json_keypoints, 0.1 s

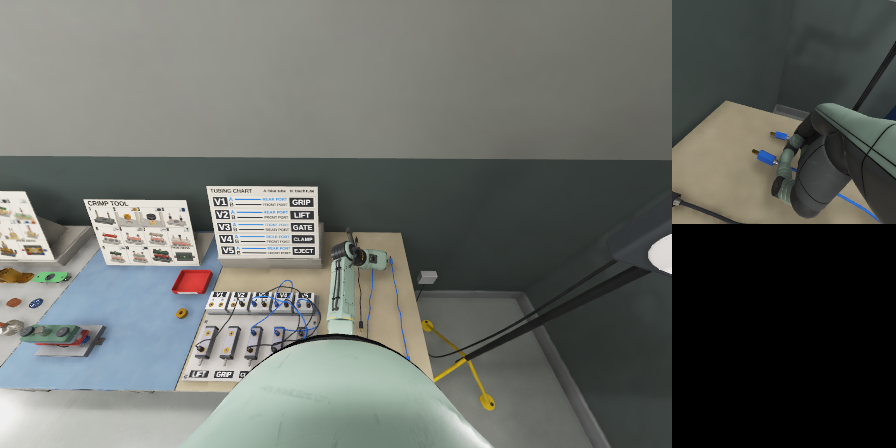R 653 -163 39, 40 -5 -92, -10 -99 1, 0, tips 23 46 129, 25 62 131, 8 53 80, -13 50 71. Base. Head 0 49. Camera 108 0 903, 66 0 -75, 0 -100 0
{"arm": {"points": [605.1, -156.7, 148.6, 654.0, -153.1, 38.6, 651.9, -173.0, 38.9], "thumb": [22.7, 45.8, 128.7], "index": [25.2, 61.7, 130.8], "middle": [8.3, 52.9, 80.0], "ring": [-13.5, 50.1, 70.6]}, "base": [0.0, 0.0, 0.000], "head": [0.001, 0.851]}

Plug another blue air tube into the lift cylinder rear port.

{"arm": {"points": [608.5, -156.9, 180.3, 660.1, -153.0, 71.6, 658.9, -173.0, 72.1], "thumb": [23.7, 53.8, 124.7], "index": [27.2, 53.8, 125.9], "middle": [8.3, 52.9, 79.0], "ring": [-13.5, 50.9, 70.3]}, "base": [0.1, 0.0, 0.000]}
